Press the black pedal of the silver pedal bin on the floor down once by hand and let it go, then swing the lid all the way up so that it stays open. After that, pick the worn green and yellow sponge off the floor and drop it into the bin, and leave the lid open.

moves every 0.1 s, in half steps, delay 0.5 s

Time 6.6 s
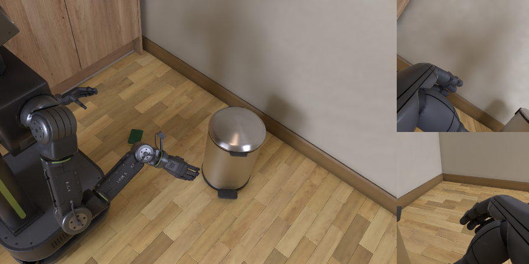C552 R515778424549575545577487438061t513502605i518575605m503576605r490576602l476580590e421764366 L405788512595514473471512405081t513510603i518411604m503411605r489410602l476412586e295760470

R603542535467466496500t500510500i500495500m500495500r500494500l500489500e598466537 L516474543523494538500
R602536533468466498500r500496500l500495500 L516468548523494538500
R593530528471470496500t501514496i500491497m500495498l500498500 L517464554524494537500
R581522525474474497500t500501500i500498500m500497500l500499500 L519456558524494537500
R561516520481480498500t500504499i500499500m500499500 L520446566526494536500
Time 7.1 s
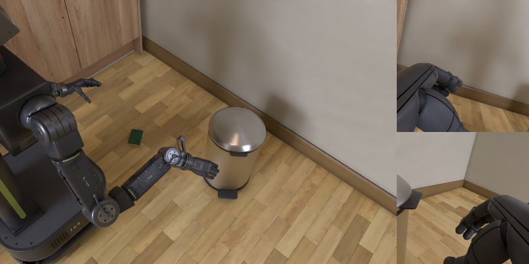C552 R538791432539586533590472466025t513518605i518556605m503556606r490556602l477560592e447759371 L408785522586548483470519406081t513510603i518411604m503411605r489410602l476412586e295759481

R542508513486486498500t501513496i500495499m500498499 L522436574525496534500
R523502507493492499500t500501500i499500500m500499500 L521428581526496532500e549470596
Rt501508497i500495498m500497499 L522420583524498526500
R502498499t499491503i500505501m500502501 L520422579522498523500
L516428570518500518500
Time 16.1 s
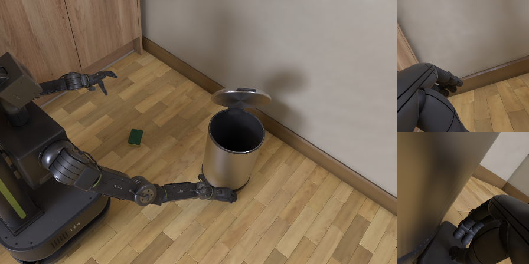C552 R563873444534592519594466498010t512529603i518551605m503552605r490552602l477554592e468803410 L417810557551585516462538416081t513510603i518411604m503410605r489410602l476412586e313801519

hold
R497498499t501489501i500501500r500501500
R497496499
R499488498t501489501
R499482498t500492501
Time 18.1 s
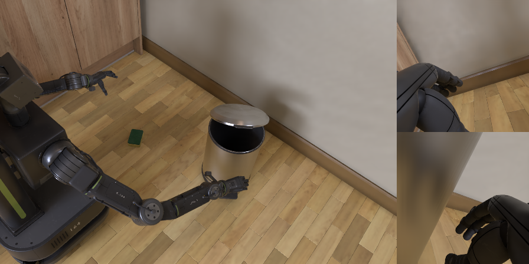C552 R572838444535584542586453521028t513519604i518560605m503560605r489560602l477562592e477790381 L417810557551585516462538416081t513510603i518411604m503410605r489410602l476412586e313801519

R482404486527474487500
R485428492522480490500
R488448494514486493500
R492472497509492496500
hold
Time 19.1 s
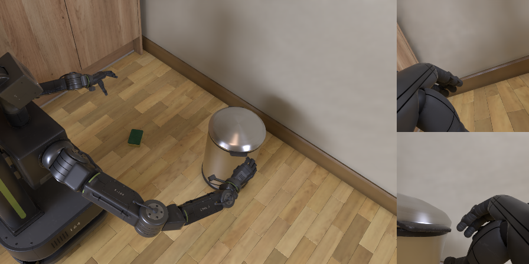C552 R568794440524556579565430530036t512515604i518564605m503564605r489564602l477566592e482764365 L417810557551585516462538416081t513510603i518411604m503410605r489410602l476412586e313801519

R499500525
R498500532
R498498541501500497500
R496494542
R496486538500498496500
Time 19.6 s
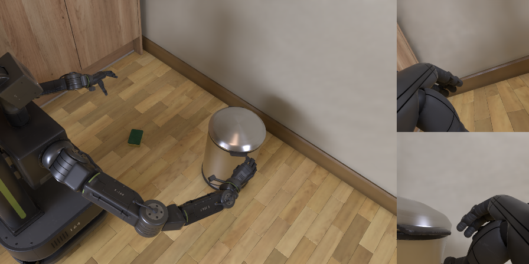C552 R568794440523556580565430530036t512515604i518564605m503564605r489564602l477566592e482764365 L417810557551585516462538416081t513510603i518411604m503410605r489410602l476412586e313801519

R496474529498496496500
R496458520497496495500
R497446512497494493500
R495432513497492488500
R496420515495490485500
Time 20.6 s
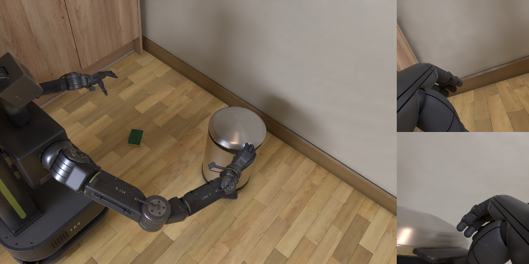C552 R567784452523556580558426534038t511513604i518564605m503564605r489564602l477566592e485762369 L417810557551585516462538416081t513510603i518411604m503410605r489410602l476412586e313801519

R493394563494490474500t502504500
R493400572494492474500
R492406579494494474500
R492412586494496474500t503503499
R492418590493498472500
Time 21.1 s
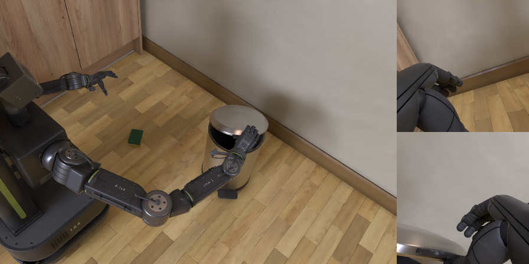C552 R566762459526556579543420543038t512513605i518564605m503564605r489564602l477566592e487755372 L417810557551585516462538416081t513510603i518411604m503410605r489410602l476412586e313801519

R491426597493500472500
R492434604491502473500
R492444608491506473500t501502500
R492452613491508473500t500502500
R492462608491510476500t500501500
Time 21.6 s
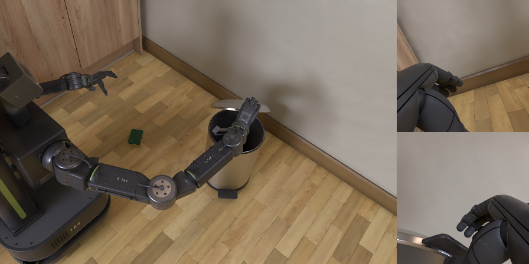C552 R566744473531555577526417549036t513515605i518564605m503564605r489564602l477566592e491749382 L417810557551585516462538416081t513510603i518411604m503410605r489410602l476412586e313801519

R492472604491512478500
R495482591490514480500t499500500
R496492580490514480500
R495496564492514484500
R496500551494512487500t500499500
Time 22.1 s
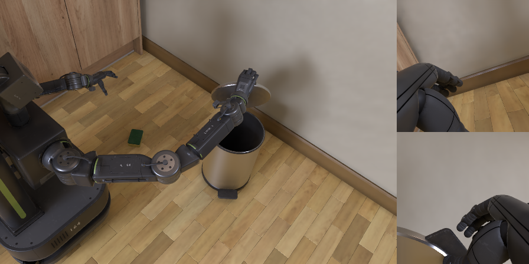C552 R565730496543552573510416554035t514516604i518564605m503564605r489564602l477566592e492742401 L417810557551585516462538416081t513510603i518411604m503410605r489410602l476412586e313801519

R497500535496508491500t500499500
R500500522497506493500
R499500512t500499500
hold
hold
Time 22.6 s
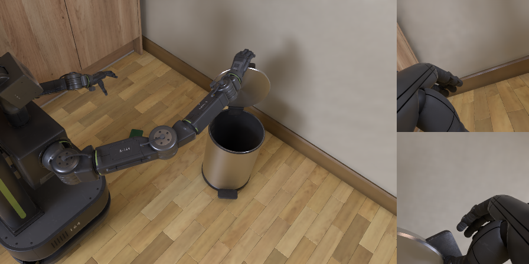C552 R564726515557550565502420560035t513516604i518564605m503564605r489564602l477566592e489737421 L417810557551585516462538416081t513510603i518411604m503410605r489410602l476412586e313801519

hold
hold
hold
R498500496
hold
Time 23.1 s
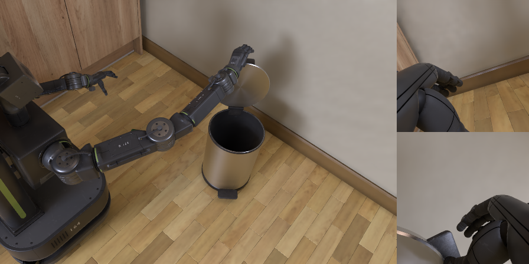C552 R564726520562549562501421561036t513515604i518564605m503564605r489564602l477566592e487736427 L417810557551585516462538416081t513510603i518411604m503410605r489410602l476412586e313801519

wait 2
R497488495498500501500t500499500i500501500m500501500r500501500l500501500
R497478493t500497500i500503500m500503500r500503500l500503500
R492464493497500499500l500503500
R487458495495498498500t500497500
R475464503488494499500t500496500i500504500m500503500r500503500l500503500
R461478516483488502500t500497500i500503500
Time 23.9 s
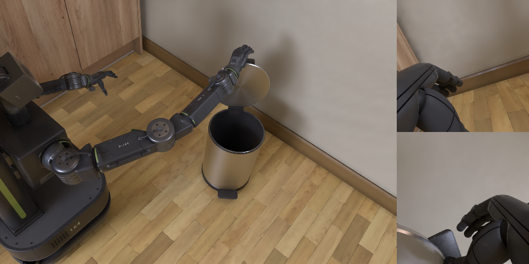C552 R564726520562549561501421561036t513515604i518564605m503564605r489564602l477566592e487737427 L417810557551585516462538416081t513510603i518411604m503410605r489410602l476412586e313801519

R443506534479482503500t500496500i500504500m500504500r500504500l500504500
R428530548476476505500t500498500i500502500m500502500r500502500l500502500
R418554555471472505500t500496500i500504500m500504500r500504500l501502500
R413566555469470506500t500498500i500502500m500502500r500502500l500501500
R415576550469468506500t500496500i500504500m500504500r500504500l501502500
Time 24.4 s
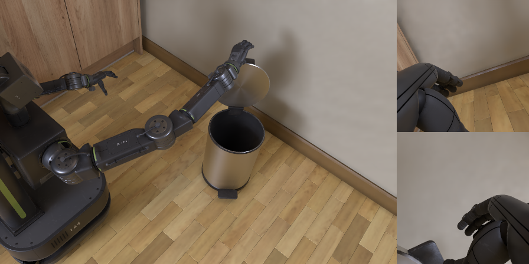C552 R563720519562551560500423564043t513511604i518567605m503567605r489567602l477569592e486731426 L417810557551585516462538416081t513510603i518411604m503410605r489410602l476412586e313801519

R416584543469468506500t500498500i500502500m500502500r500502500l500501500
R417590535469468504500t500495500i500504500m500505500r500505500l500504499
R418596528470468503500t500498500i500502500m500502500r500502500l500502499
R422598522473466500500t500495500i500505500m500505500r500505500l500505498
R424600517475466499500t500498500i500502500m500502500r500502500l500502499
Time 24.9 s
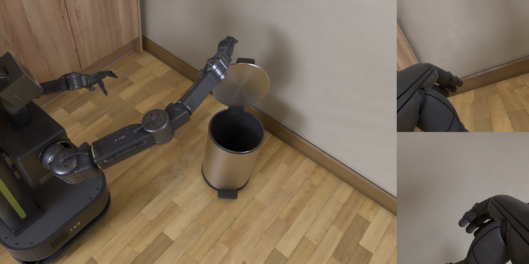C552 R547727529549564559490436577053t512507604i518572605m503572605r489572603l477574592e484728429 L417810557551585516462538416081t513510603i518411604m503410605r489410602l476412586e313801519

R423602510477466498500t500495500i500505500m500505500r500505500l499505498
R425604505479466497500t500498500i500502500m500502500r500502500l500502499
R425606501480466496500t500495500i500505500m500505500r500505499l500504498
R426606498480466496500t500498500i500502500m500502500r500502499l500502499
R424606494483466497500t500495500i500504500m500505500r500505500l500503499
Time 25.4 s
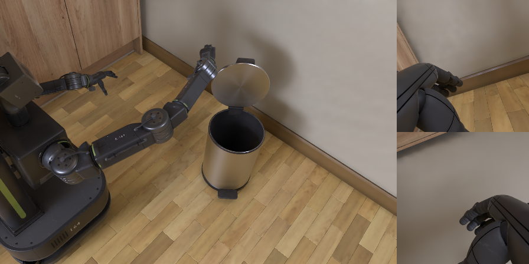C552 R529748537534577553472454584062t512502604i518577605m503577605r489577603l477577591e484732433 L417810557551585516462538416081t513510603i518411604m503410605r489410602l476412586e313801519

R425606492485466496500t500498500m500502500r500502500l500501500
R425606487487466495500t500496499i500504499m500504500r500504500l500503499
R426604485488468494500i500502500
R424604481490468494500t501497499i500503499m500504500r500504500l500503498
R423604479490468494500t501499500i500501500m500501500r500501500l500502499
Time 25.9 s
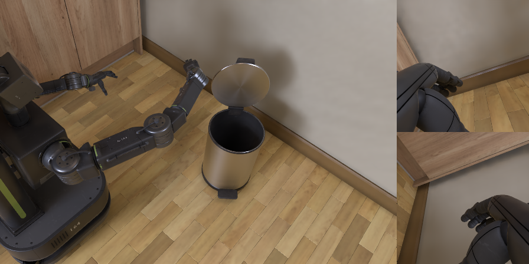C552 R511774539523585547447470580074t512496604i518583605m503582605r489583602l477583588e484741434 L417810557551585516462538416081t513510603i518411604m503410605r489410602l476412586e313801519

R423602477492468493500t500498500i500502500m500502500r500502500l499503498
R422600476492468493500t500499500i499500500m501500500r500499500l499502499
R421600474494470492500t500499500i500501500m500502500r500501500l499502499
R420600472495470494500r500501500
R421600469495470494500
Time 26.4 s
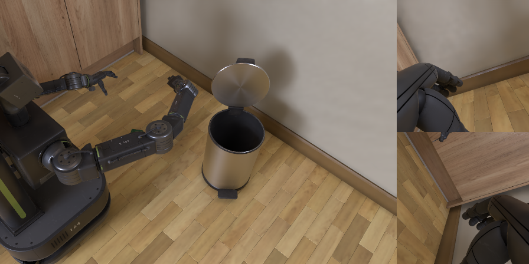C552 R496795536516588544430479568080t512492604i518587605m503587605r489588602l477585587e485749433 L417810557551585516462538416081t513510603i518411604m503410605r489410602l476412586e313801519

R420598467495470494500
R419596466495470494500
R418594464497472493500
R417594462497472493500
R418592459497472493500
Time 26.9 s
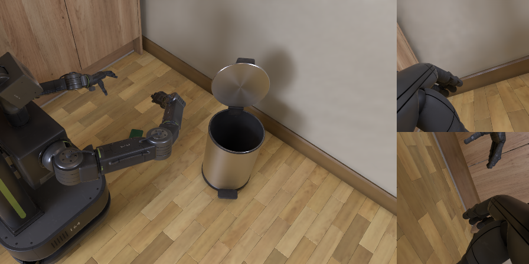C552 R477820530511590542413488549080t513490603i518589604m503589605r489590602l476587586e484761433 L417810557551585516462538416081t513510603i518411604m503410605r489410602l476412586e313801519

R425582463497474493500
R434570465497478495500
R449552473498482496500
R466536481499488498500
R482520491
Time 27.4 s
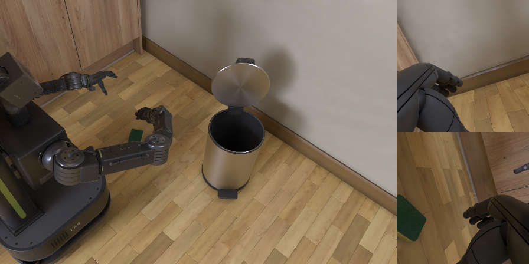C552 R461839523507591541405493531080t513490603i518589604m503590605r489590602l476588586e481769434 L417810557551585516462538416081t513510603i518411604m503410605r489410602l476412586e313801519

hold
R497502499
hold
hold
hold
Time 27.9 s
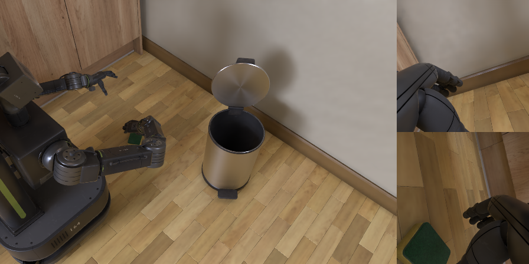C552 R447854517504591541401498515080t513490603i518589604m503590605r489590602l476588586e478776435 L417810557551585516462538416081t513510603i518411604m503410605r489410602l476412586e313801519

hold
R501498502
hold
hold
R502498499
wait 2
R499506503
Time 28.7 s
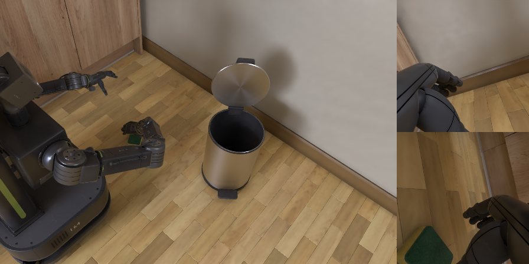C552 R447855517504591540401498514080t513490603i518589604m503590605r489590602l476588586e477777436 L417810557551585516462538416081t513510603i518411604m503410605r489410602l476412586e313801519

R497516508501500497500
R494534516
R495548522503502496500
R493560528
R495566531503502496500
R497566530
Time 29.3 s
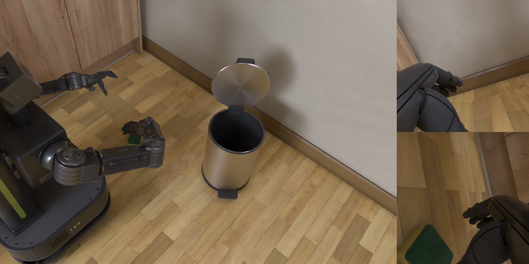C552 R447856517504591540401498514080t513490603i518589604m503590605r489590602l476588586e477777436 L417810557551585516462538416081t513510603i518411604m503410605r489410602l476412586e313801519

R497560526503502496500
R498550519
R500542513501502497500
R500530509
R501520506
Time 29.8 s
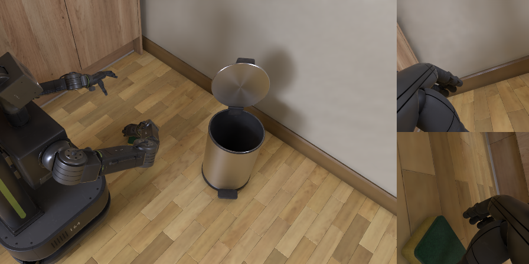C552 R446867522505591541401499515080t513490603i518589604m503590605r489590602l476588586e469785441 L417810557551585516462538416081t513510603i518411604m503410605r489410602l476412586e313801519

hold
hold
hold
Rt500502501i500494501m500497500r500497500l500498501
Rt500508501i500489501m500492500r500491500l501494503
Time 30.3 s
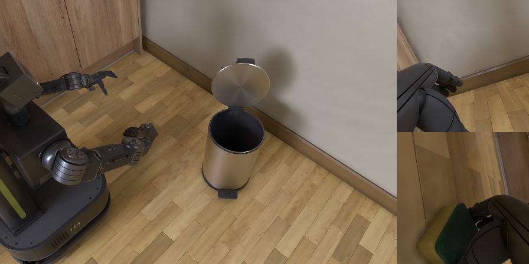C552 R446878526507591542401500516080t513490603i518589604m503590605r489590602l476588586e453793449 L417810557551585516462538416081t513510603i518411604m503410605r489410602l476412586e313801519

Rt500512501i500485501m500488500r500488500l501492504
Rt500512501i500486501m500488500r500488500
Ri500486501m500488500r500488500l500493503
Ri500493500m500489500r500489500l500490502
Rt500505498m500495500r500495500l500491501
R502502499t499509500i500495500m500495500r500496500l500495500
